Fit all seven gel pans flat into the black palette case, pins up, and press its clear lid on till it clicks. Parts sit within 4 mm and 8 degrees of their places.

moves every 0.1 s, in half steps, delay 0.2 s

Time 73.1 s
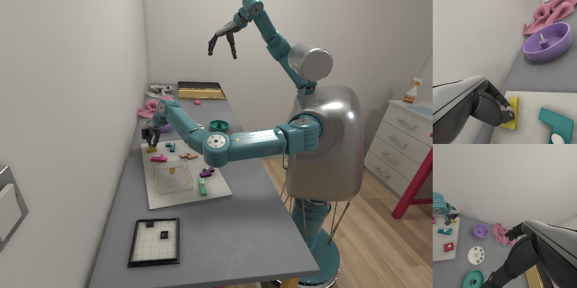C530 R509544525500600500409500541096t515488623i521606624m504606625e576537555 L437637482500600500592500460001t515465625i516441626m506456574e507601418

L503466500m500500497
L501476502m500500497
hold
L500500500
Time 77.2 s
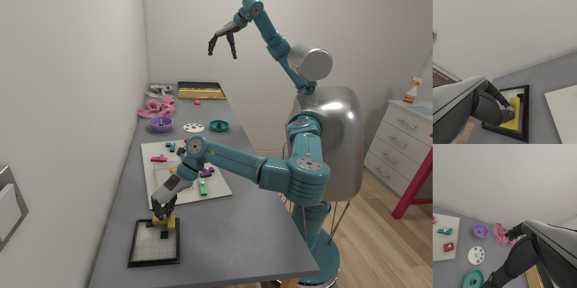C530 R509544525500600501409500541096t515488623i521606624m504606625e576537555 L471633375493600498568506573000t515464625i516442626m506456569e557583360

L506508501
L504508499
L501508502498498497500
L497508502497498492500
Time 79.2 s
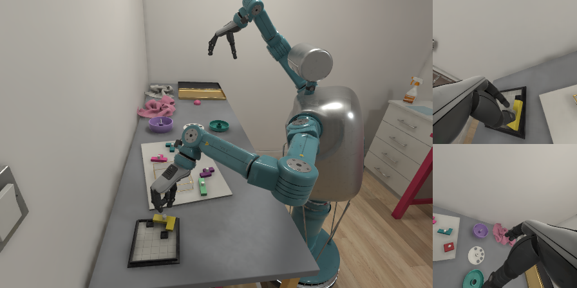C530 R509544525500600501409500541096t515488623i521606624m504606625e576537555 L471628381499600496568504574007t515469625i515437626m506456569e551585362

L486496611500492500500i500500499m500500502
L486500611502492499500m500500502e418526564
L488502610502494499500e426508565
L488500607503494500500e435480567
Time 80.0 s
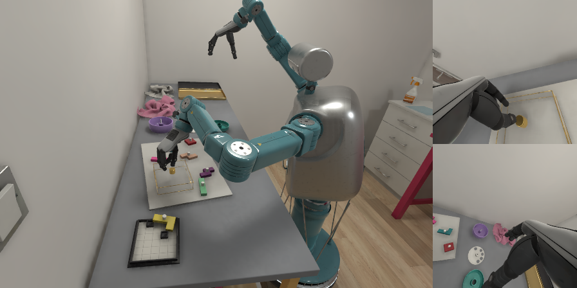C530 R509544525500600501409500541096t515488623i521606624m504606625e576537555 L465625427500600498559502580010t515471625i515435625m506457574e520589386

L486500611503494500500e458474599
L488500610503494500500e466470603
L488500610503494500500e477460605
L490500609503492500500e486456611
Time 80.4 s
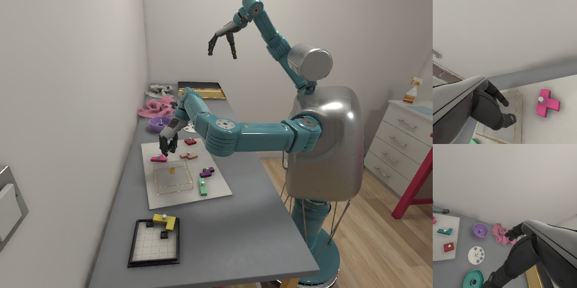C530 R509544525500600501409500541096t515488623i521606624m504606625e576537555 L462625451500600498555502583010t515471625i515435625m506457574e510582405

L490500603e495456612
L492502595501496502500e504464605
L493504576501496502500e508482586
L495512558
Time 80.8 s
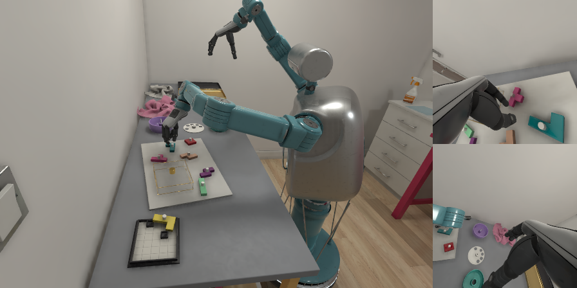C530 R509544525500600501409500541096t515488623i521606624m504606625e576537555 L460625474500600499551501586010t515471625i515435625m506457574e506573429

L496534532
L497550512
L500548500
L502534499
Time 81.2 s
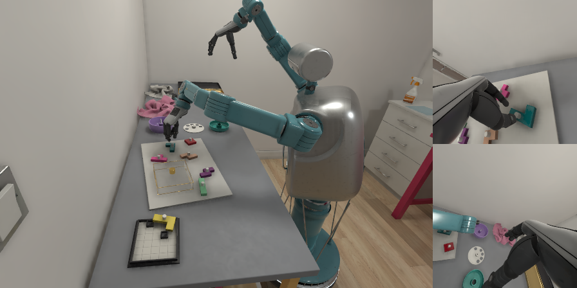C530 R509544525500600501409500541096t515488623i521606624m504606625e576537555 L459630484500600499550501587010t515471625i515435625m506457574e507573443

L502518499
hold
hold
hold
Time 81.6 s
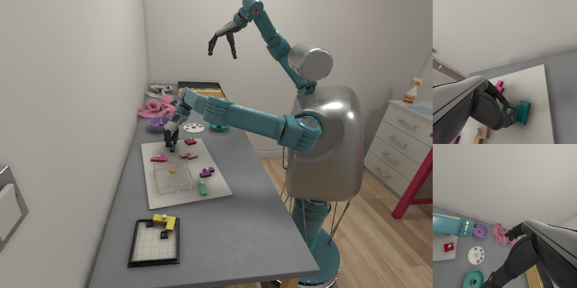C530 R509544525500600501409500541096t515488623i521606624m504606625e576537555 L459636484499600499550501587010t515471625i515435625m506457574e506577443

L500502500t500493499i500503500
L503502500
Li500504501
Lt500496500i500504500
Lt500497500i500505500
Lt500497501i501506500
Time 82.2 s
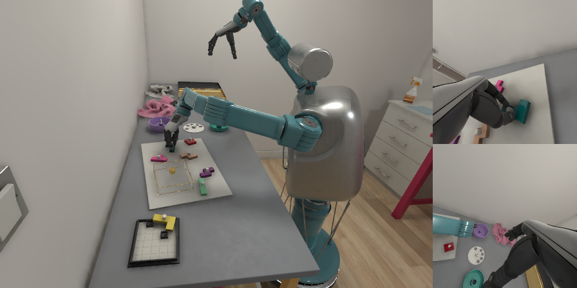C530 R509544525500600500409500541096t515488623i521606624m504606625e576537555 L459636484499600500550501587003t515466624i515438625m506457574e506577443

Lt500499499i500503499
Lt501497498i501504498m500500498
L498494501m500500497
L498486501t501493499i501506499
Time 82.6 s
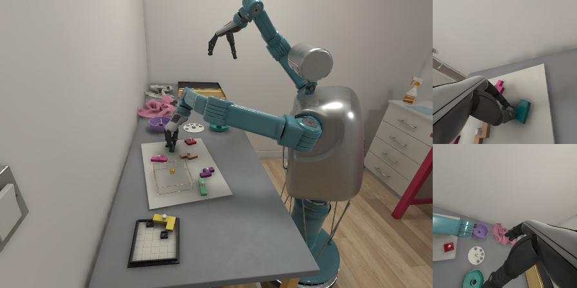C530 R509544525500600500409500541096t515488623i521606624m504606625e576537555 L459636484499600500550501587001t515465625i516441626m506457574e506577443

L500474500m500500497
L500468500
L500476500
hold
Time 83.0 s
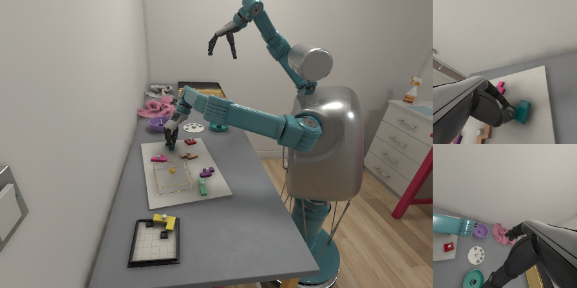C530 R509544525500600500409500541096t515488623i521606624m504606625e576537555 L459633484499600499550501587000t515464625i516441626m506457571e507576443

hold
hold
L501476492500504500500
L502452476500508500500m500500499e504466468
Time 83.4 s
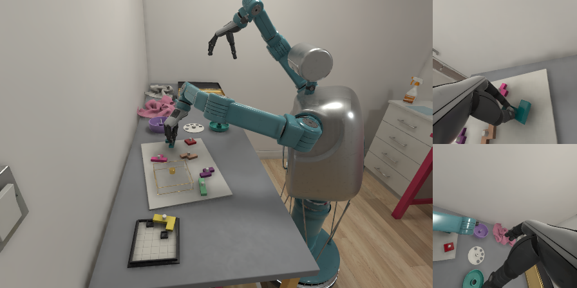C530 R509544525500600501409500541096t515488623i521606624m504606625e576537555 L459630484499600500550501587000t515464625i516441626m506457569e507575443

L505448445500518500500e505458428
L508458415500526500500
L508474395500532497500
L510488391500536497500
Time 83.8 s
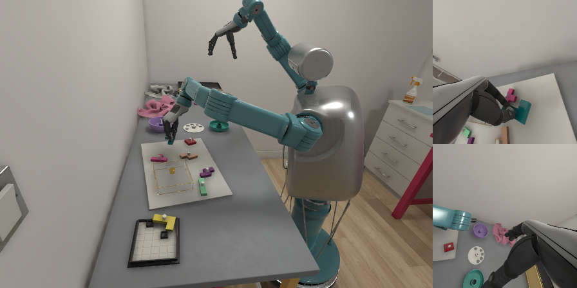C530 R509544525500600500409500541096t515488623i521606624m504606625e576537555 L460622476499600499558501581000t515464625i516441626m506457569e507569435

L510498391499536498500
Re500502500 L512500393500536500500e545514374
L512502393500534500500e555520379
L513502392499534498500
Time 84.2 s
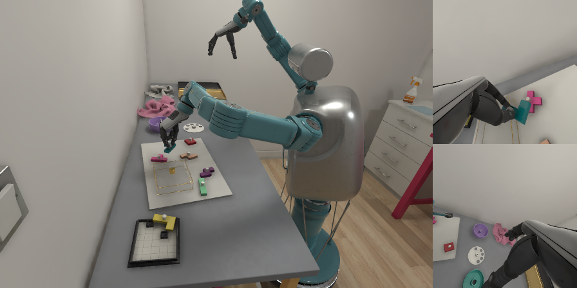C530 R509544525500600500409500541096t515488623i521606624m504606625e576537555 L462619453500600500577501563000t515464625i516441626m506457569e512568406

L512502390499536498500
L512502390499536498500
L512500390500536500500
L512498390500536500500
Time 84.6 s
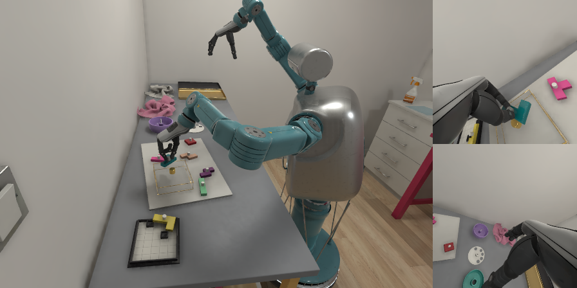C530 R509544525500600500409500541096t515488623i521606624m504606625e576537555 L465620429500600500591500540000t515464625i516441626m506457569e526575381

L511500389499536498500
L508500388499536498500
L510500391500536500500
L513498392500536500500e558552481
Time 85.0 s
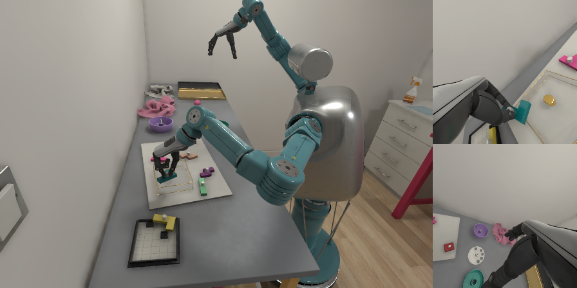C530 R509544525500600500409500541096t515488623i521606624m504606625e576537555 L468620406500600500599500515000t515464625i516441626m506457569e544588365

L515498391498536501500
L512502390497536500500
L514502389499536498500
L515498391499536498500
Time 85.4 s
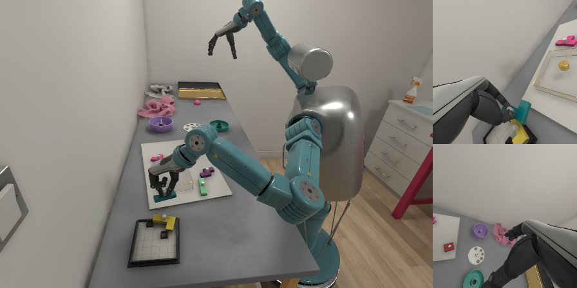C530 R509544525500600500409500541096t515488623i521606624m504606625e576537555 L470619382499600500599501488000t515464625i516441626m506457569e557599360

L513498395498532501500
L511500406498526501500
L506508427497516500500
L504520448497508500500
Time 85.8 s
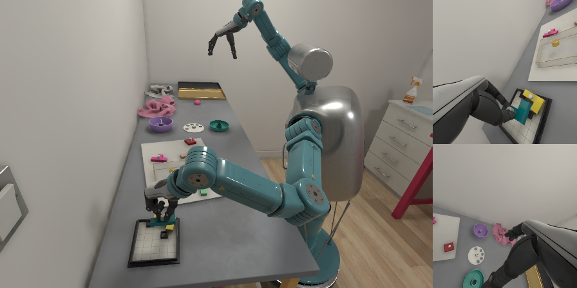C530 R509544525500600500409500541096t515488623i521606624m504606625e576537555 L473619359499600501593501465000t515464625i516441626m506457569e559600360

L503542473497504500500
L500558493
L497554500
L500538500
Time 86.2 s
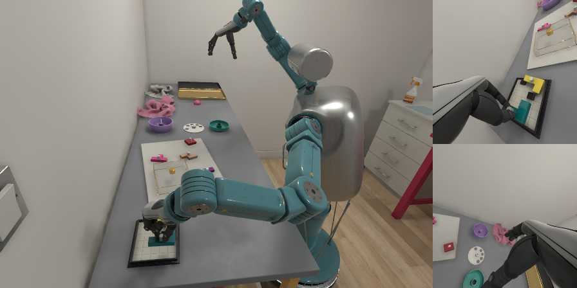C530 R509544525500600500409500541096t515488623i521606624m504606625e576537555 L474626350500600500591500459000t515464625i516441626m506457569e558599360

L500518500
L500506500
hold
hold
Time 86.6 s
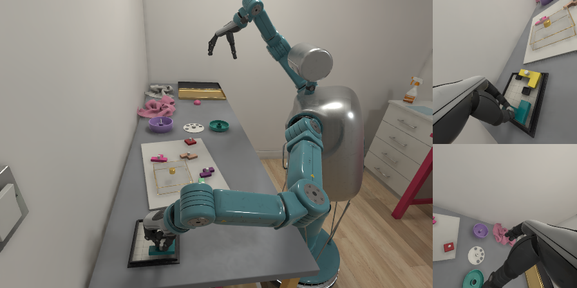C530 R509544525500600501409500541096t515488623i521606624m504606625e576537555 L474633350500600499591500459000t515464625i516441626m506457569e560600360

L500502500
L502506499501498502500
L502510499
L502512499503500500500
L500512497504500499500
L502512496506500498500
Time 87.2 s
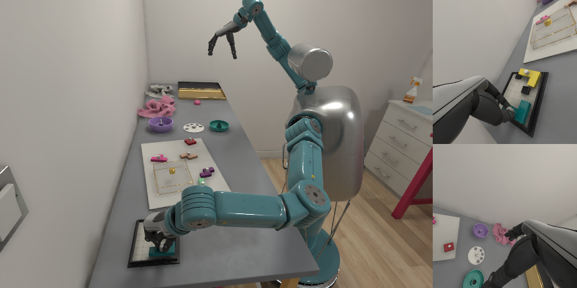C530 R509544525500600501409500541096t515488623i521606624m504606625e576537555 L474634350499600500591501460000t515464625i516441626m506457569e561601360

L502510496
L502506496503500500500
L502504496
hold
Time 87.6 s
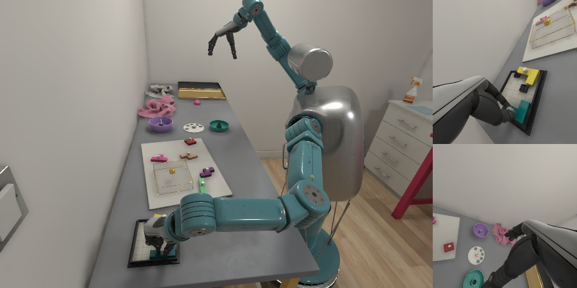C530 R509544525500600501409500541096t515488623i521606624m504606625e576537555 L475636349500600503591502459000t515464625i516441626m506457569e561601360

hold
hold
Lt500497499i500503499
L500498500t501500500i500501500
Lt500501500i500499500
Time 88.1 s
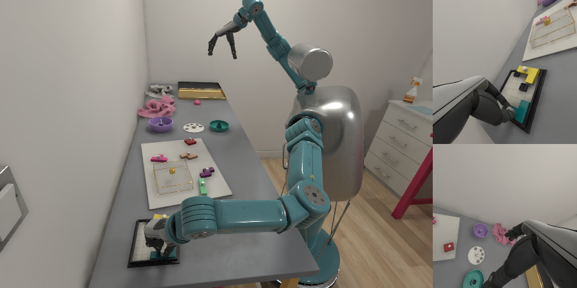C530 R509544525500600501409500541096t515488623i521606624m504606625e576537555 L475637349499600504591502459000t515464625i516441626m506457569e561601360

L500494500t500502500i500498500
L502478503t500502500i500497500
L504462512500502500500t500503500i500497500
L513460542500508500500t500507500i499494500m500500502
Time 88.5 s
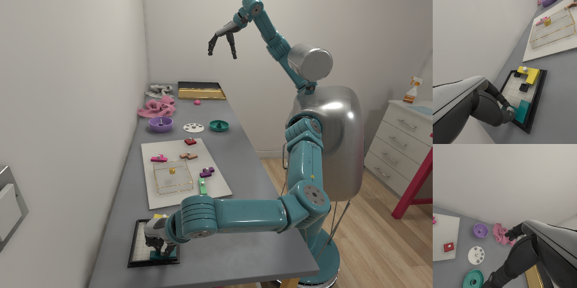C530 R509544525500600501409500541096t515488623i521606624m504606625e576537555 L475636349499600504591502460003t515466625i516440626m506457569e561601360

L521468574499514498500t500505499i499496499e516516498
L528482593499520498500m500501503
L530494604500524500500m500500502
L530500607500524500500m500500502
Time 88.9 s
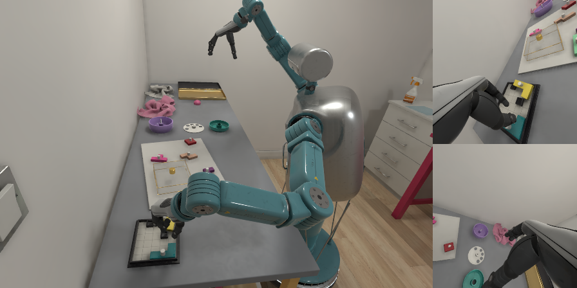C530 R509544525500600501409500541096t515488623i521606624m504606625e576537555 L478628360500600503588502453010t515471625i515435626m507457570e563602359

L527500609502524499500m500500502e510510500
L530500609502526499500m500500502e501508502
L531500608502526499500e498504501
L530502607500524500500e496500501
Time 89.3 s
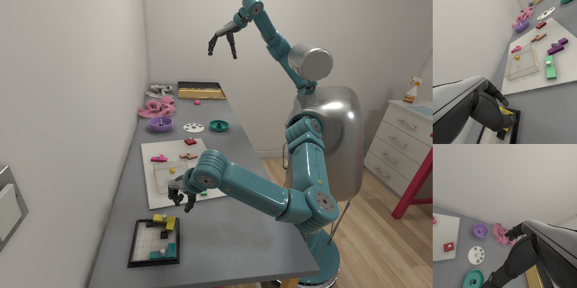C530 R509544525500600501409500541096t515488623i521606624m504606625e576537555 L484628383500600502579501438011t515472624i515434625m507457573e567605359

L530502607500524500500e488494501
L530500607500526500500e481488501
L528500608502526499500e474482502
L527500609502526499500e464476504
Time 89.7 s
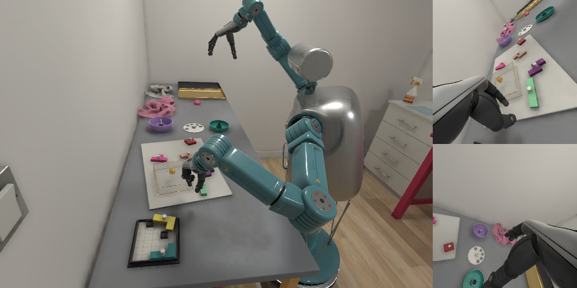C530 R509544525500600501409500541096t515488623i521606624m504606625e576537555 L491628405500600501566500425011t515472624i515434625m507457574e566605359

L527502609500524500500e456470507
L527504602501522502500e457468509
L524508588501518502500e459470512
L520522565502512499500
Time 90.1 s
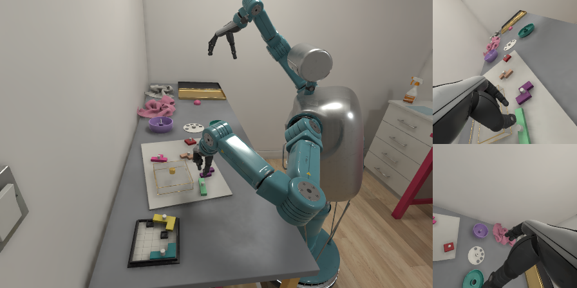C530 R509544525500600501409500541096t515488623i521606624m504606625e576537555 L496628429500600500551500414011t515472624i515434625m507457574e558600360

L512534541502506499500
L506536518i500501500
L502528506
L500516500
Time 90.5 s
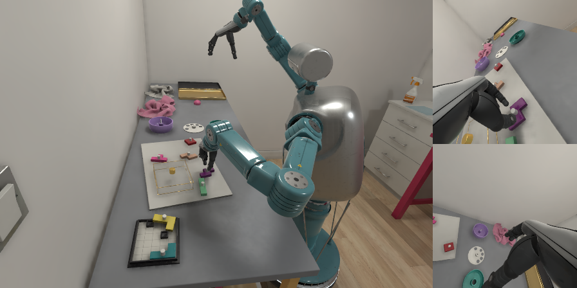C530 R509544525500600501409500541096t515488623i521606624m504606625e576537555 L500633441500600500544500410011t515472624i515434625m507457574e551595362

hold
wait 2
Lt500496500i501505500
hold
Li501505500
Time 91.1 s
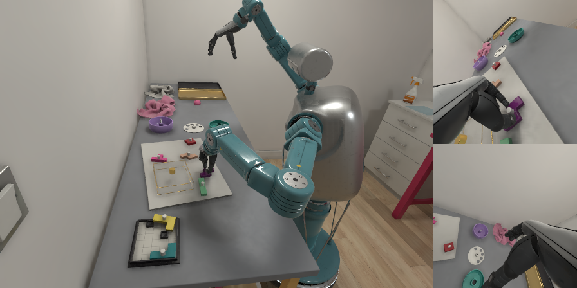C530 R509544525500600500409500541096t515488623i521606624m504606625e576537555 L500636441500600501544500410011t515472624i515435625m507457574e552595362

Lt500497500i500505500
Lt500497500i500505500
Lt500497500i500505500
Lt500501500i500501500
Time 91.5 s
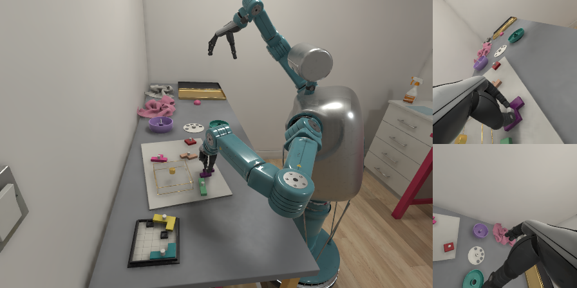C530 R509544525500600501409500541096t515488623i521606624m504606625e576537555 L500636441500600501545500410004t515468624i516440626m507457574e552595362

Lt500497499i501504498m500500499
L500496500m500500497
L500490500t500495499i501505499
L500480500m500500497
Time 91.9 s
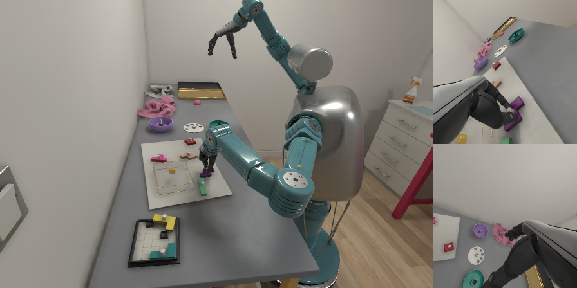C530 R509544525500600500409500541096t515488623i521606624m504606625e576537555 L500636441500600501545500410002t515467624i516443626m507457574e552595362

L500470500i500504499m500500497
L500472500
L500486500
hold
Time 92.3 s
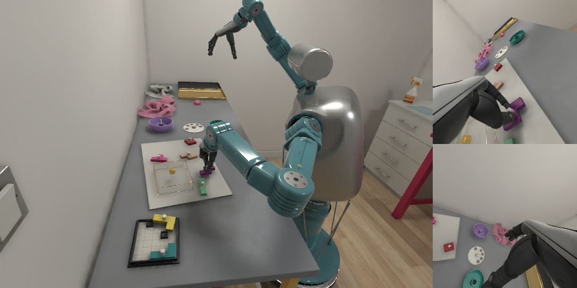C530 R509544525500600501409500541096t515488623i521606624m504606625e576537555 L500632441500600501545500410001t515467624i516443626m507457570e551594362

hold
L494482485500494500500
L483464463500486500500
L471468432500470500500e529526492
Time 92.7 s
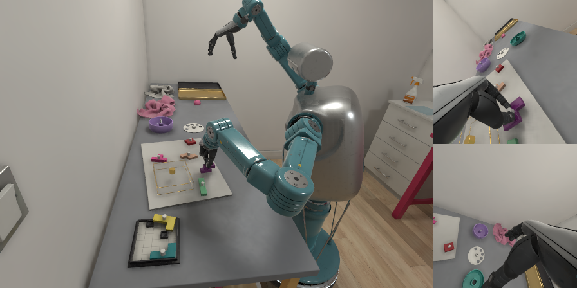C530 R509544525500600501409500541096t515488623i521606624m504606625e576537555 L500630441500600501545500410001t515467624i516443625m507457569e551594362

L461482408500454500500
L453492391501446502500
L449498381500444500500
L446500381498442501500e526518496
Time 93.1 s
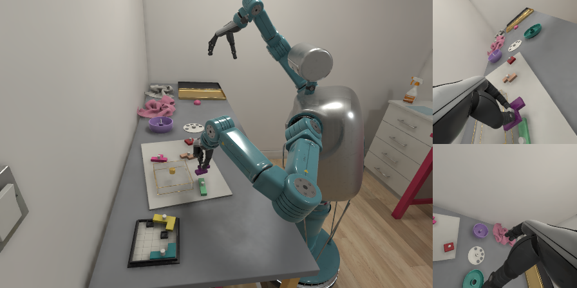C530 R509544525500600500409500541096t515488623i521606624m504606625e576537555 L494624428500600501562501422001t515467624i516443625m507457569e557599361

L445500382498442501500e514516499
L447500383498442501500e512510499
L449500381498442501500e506498498
L449504381498442501500e497494500
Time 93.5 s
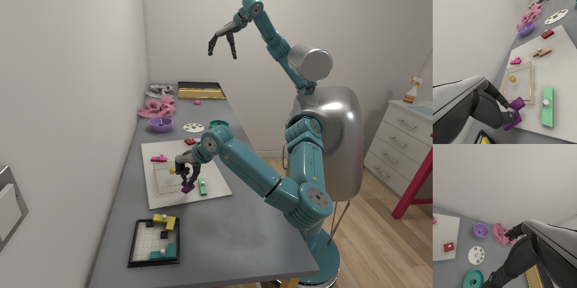C530 R509544525500600500409500541096t515488623i521606624m504606625e576537555 L483624403499600502589501454001t515467624i516443625m507457569e563603359

L446504384498442501500e488490501
L450504393497446502500e484486502
L455508404497454502500e478484504
L465520424498466501500t502496499
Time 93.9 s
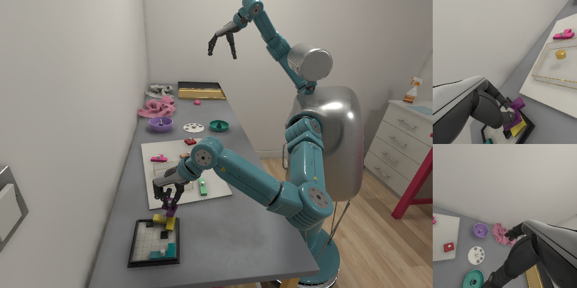C530 R509544525500600500409500541096t515488623i521606624m504606625e576537555 L472625377499600502600501495001t515467624i516443625m507457569e563602359

L476530446498478501500
L486536471
L493532490
L499518498
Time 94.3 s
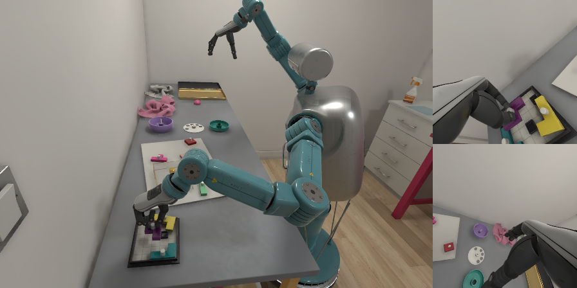C530 R509544525500600501409500541096t515488623i521606624m504606625e576537555 L465629360498600501598501522001t516467624i516443625m507457569e559600360

L500506500498500501500
hold
hold
L500502500499506498500
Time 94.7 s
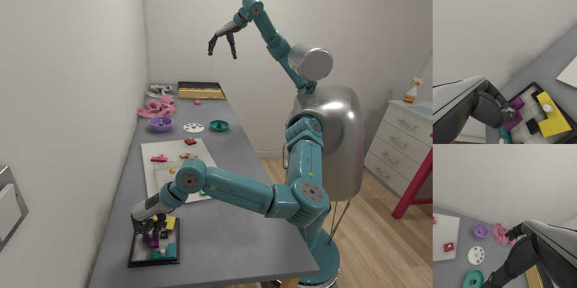C530 R509544525500600500409500541096t515488623i521606624m504606625e576537555 L464633359498600500597502523001t516467624i516443625m507457569e560600360

L502504499499514498500
L502508499
L500512500
L500514500
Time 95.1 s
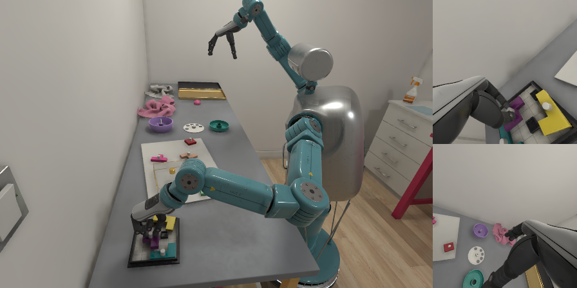C530 R509544525500600500409500541096t515488623i521606624m504606625e576537555 L465634359498600499598502518001t516467624i516443625m507457569e560600360

L502512499
L502510499
L502508499t499496499
hold
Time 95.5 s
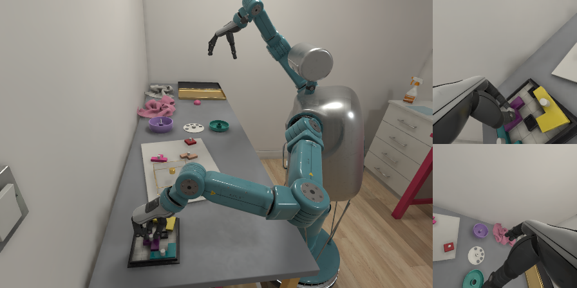C530 R509544525500600501409500541096t515488623i521606624m504606625e576537555 L465636359498600499599502517001t516467624i516443625m507457569e561600360

hold
hold
hold
hold
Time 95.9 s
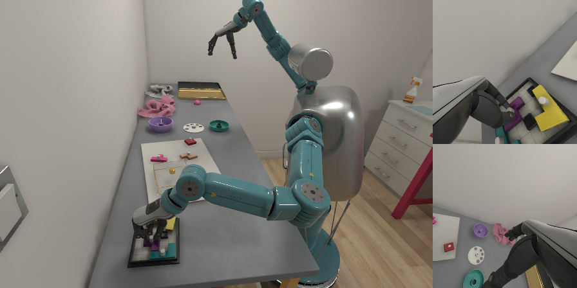C530 R509544525500600500409500541096t515488623i521606624m504606625e576537555 L465637358498600499599502517001t516467624i516443625m507457569e561600359

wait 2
L502500499t500498500i500502500
L502498499t500501500i500501500
Li500499500
L500494500t500502500i500498500
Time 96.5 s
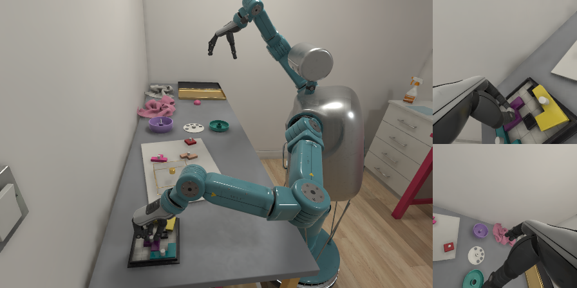C530 R509544525500600500409500541096t515488623i521606624m504606625e576537555 L465637358498600499599502517002t515467624i516443626m507457569e561600359

L501476502502502499500t500502500i500497500
L505460511500504500500t500503500i499497500e494504502
L519460540500512500500t500504500i499493500m500500502
L535470569500520500500t500502500
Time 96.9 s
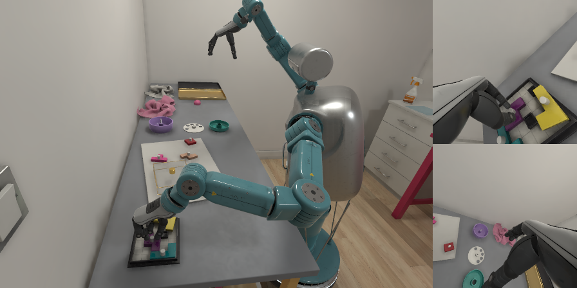C530 R509544525500600501409500541096t515488623i521606624m504606625e576537555 L465635358499600500599501516004t515469624i516441626m507457569e561600359

L546484588499528498500m500500504
L550494597500532497500e523518498
L551498599502532499500
L550496600502532499500m499500502
